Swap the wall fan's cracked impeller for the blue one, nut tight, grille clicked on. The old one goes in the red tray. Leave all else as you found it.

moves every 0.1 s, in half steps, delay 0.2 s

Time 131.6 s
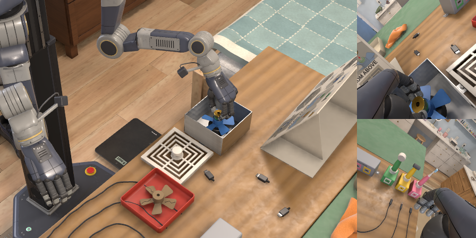C547 R433790463500600500561500421062t514508625i521585625m504586625r488586622l472588609e401806515 L539844578500600501440499580022t516472624i524436626m506435625r490457556l478459551e450809620

L500500500498606501500
L500500500500606500500
L500500500501606502500
L500500500501608502500
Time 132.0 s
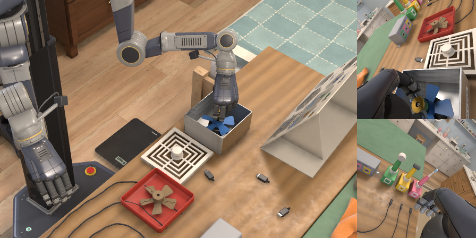C547 R433790463500600500562500421062t514508625i521585625m504586625r488586622l472588609e401806515 L539844579501600500513500599022t516472624i524436625m506435625r490457556l478459551e466806607

L500498500501592502500
L500498500501566502500
L499498498501550502500
L499498498500544500500e555476532
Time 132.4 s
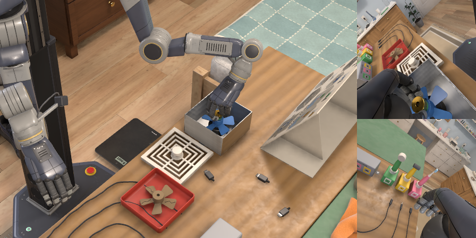C547 R433790463500600500562500421062t514508625i521585625m504586625r488586622l472588609e401806515 L539844579501600500576499565022t516472624i524436626m506435625r490457556l478459551e484799603

L499498498500542500500e558478554
L499498498500548500500t498480494e562470555
L499498498500556500500e566460547
L498500499500562500500e563454538
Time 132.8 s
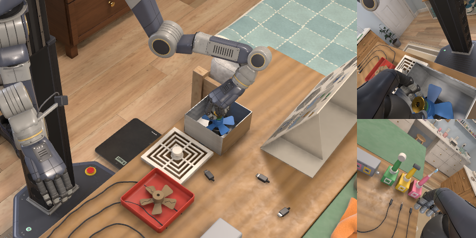C547 R433789463500600500562500421062t514508625i521585625m504586625r488586622l472588609e401806515 L539844579501600500594499535022t516472624i524436625m506435625r490457556l478459551e492796607

L498500501501552502500e553458524
L498498501501526502500
hold
hold
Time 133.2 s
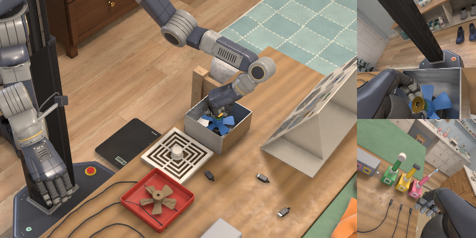C547 R433790463500600500562500421062t514508625i521585625m504586625r488586622l472588609e401806515 L540844579500600501600500495022t515472624i524436625m506435625r490457556l478459551e502789613

L498500499t499483495i499509497m500508497
Lt500493498i500504499m500503499
Lt500501500i500499500m500499500
L498502499500494500500t500502500i499498500m500499500
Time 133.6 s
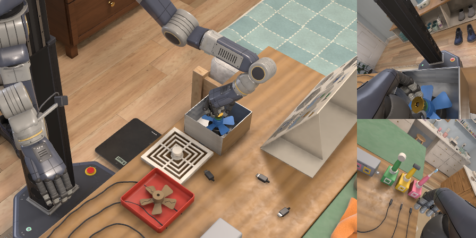C547 R433789463500600500561500421062t514508625i521585625m504586625r488586622l472588609e401806515 L540844579500600500600500494022t514472624i524436625m506434625r490457556l478459551e503789613

L498502499500472500500t500503500i499497500m500498500
L496500499500446500500t500504500i499497500m500497500
L496500499499422498500t500506500i500493500m500493500r500502504l500500502
L496500499499402498500i500493500m500495500l500501503
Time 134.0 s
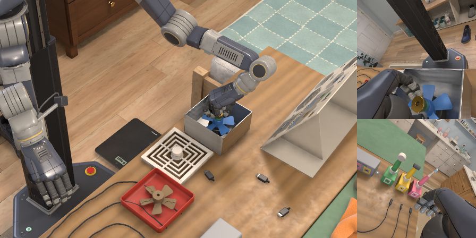C547 R433790463500600500561500421062t514508625i521585625m504586625r488586622l472588609e401806515 L540844578500600500600500510028t515475624i524432626m506432625r490457556l478459551e502789614

L496500499500394500500i500496500r500502507l501502506
L496500499500394500500
L496502499500394500500r500500504l500500503
L496502499500392500500i500501500r500500502l500500502
